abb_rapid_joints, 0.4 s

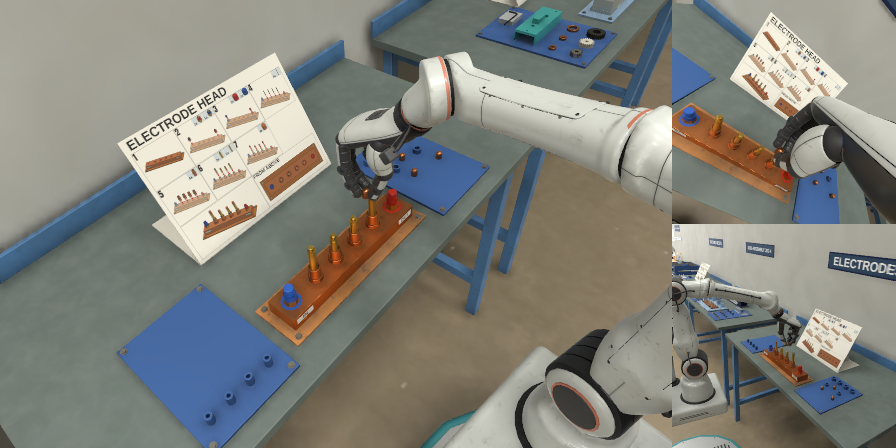R joints 8 -14 117 1 48 -35, 548 -13 179, 1 -1 -100, 99 12 1, 6, tips 21 53 176, 34 81 178, 9 80 178, -14 61 79, -31 59 72. Torso joints 408. Base. Camera 46 449 826, 54 -41 -73, -66 -75 -7
MoveAbsJ [7.9,-14.3,117.1,0.6,48.0,-34.6], vmax, fine, tool0;
g_MoveTo 5.7;
Set_thumb [21.2,53.3,176.4];
Set_index [33.8,81.0,178.3];
Set_middle [9.1,79.7,178.0];
Set_ring [-14.2,60.7,79.5];
Set_little [-30.9,58.9,72.4];
Set_torso [407.8];
Set_base [0.0,0.0,0.0];

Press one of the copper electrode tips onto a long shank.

MoveAbsJ [-7.7,-14.4,117.0,-12.4,46.3,-11.3], vmax, fine, tool0;
g_MoveTo 0.0;
Set_thumb [22.1,60.0,174.3];
Set_index [32.9,77.0,177.1];
Set_middle [8.9,76.4,176.7];
Set_ring [-14.4,61.1,78.7];
Set_little [-30.3,58.9,72.5];
Set_base [0.1,-0.2,0.0];
